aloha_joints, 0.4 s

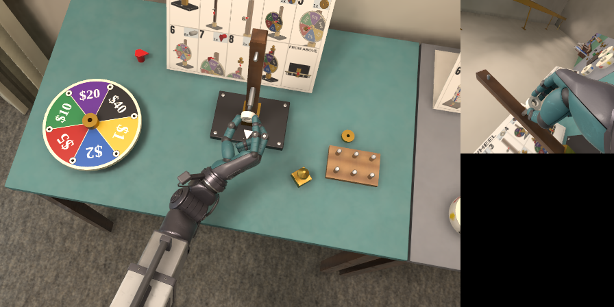R joints 5 69 66 37 46 48, 755 -133 232, 98 9 16, 5 -96 26, 24, tips 15 27 122, 23 67 123, 6 66 123, -8 29 64, -17 31 56. Torso joints 703. Base. Camera 380 -190 1131, 31 8 -95, 24 -97 0
[0.095, 1.201, 0.066, 0.641, 0.801, 0.837, 0.26, 0.015, 0.027, 0.122, 0.023, 0.067, 0.123, 0.006, 0.066, 0.123, -0.008, 0.029, 0.064, -0.017, 0.031, 0.056, 0.703, 0.000, 0.000, 0.000]

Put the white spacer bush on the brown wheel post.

[0.088, 1.212, 0.069, 0.676, 0.777, 0.785, 0.10, 0.016, 0.045, 0.117, 0.022, 0.055, 0.120, 0.006, 0.059, 0.120, -0.008, 0.029, 0.063, -0.017, 0.031, 0.057, 0.703, 0.000, 0.000, 0.000]
